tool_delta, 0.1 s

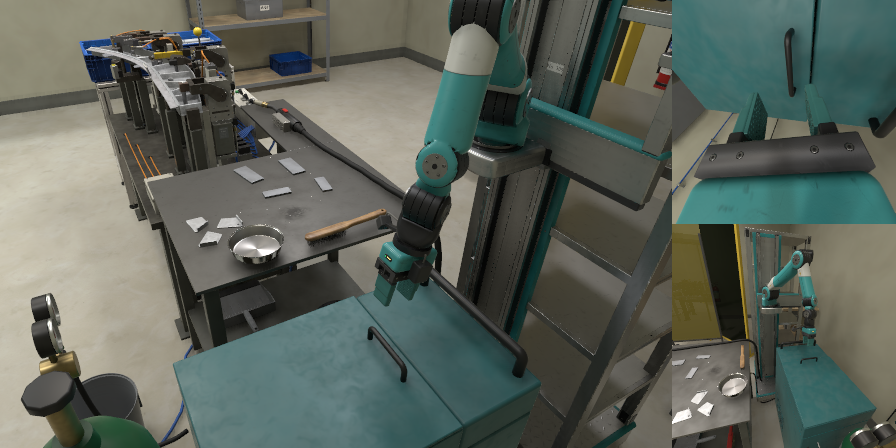R 115 604 667, -22 97 -10, 81 24 53, 48. Camera 851, 0 56 83, 100 -1 0

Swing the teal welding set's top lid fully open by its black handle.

R498505548500498507503
